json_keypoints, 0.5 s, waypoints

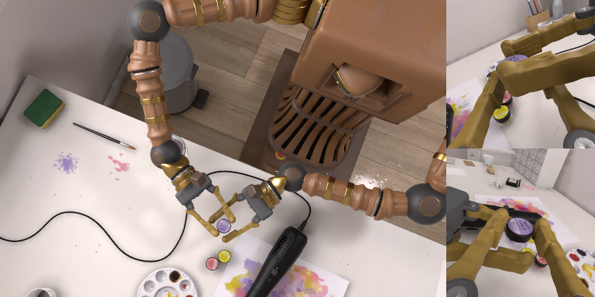R 566 -186 898, 47 88 -10, 88 -47 0, 32. L 575 -184 870, 84 -53 -8, -54 -84 0, 38. Camera 575 -179 1910, -17 -7 -98, -39 92 0
{"right": {"points": [510.2, -291.4, 910.3, 543.2, -173.8, 898.1, 589.2, -198.2, 897.9]}, "left": {"points": [473.6, -119.8, 879.4, 559.1, -208.3, 869.6, 590.1, -159.3, 869.7]}}

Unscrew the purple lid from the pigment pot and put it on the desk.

{"right": {"points": [510.4, -291.7, 910.1, 545.9, -175.3, 898.1, 587.0, -197.2, 897.9]}, "left": {"points": [473.8, -120.4, 880.0, 569.9, -192.2, 869.7, 580.5, -175.2, 869.6]}}
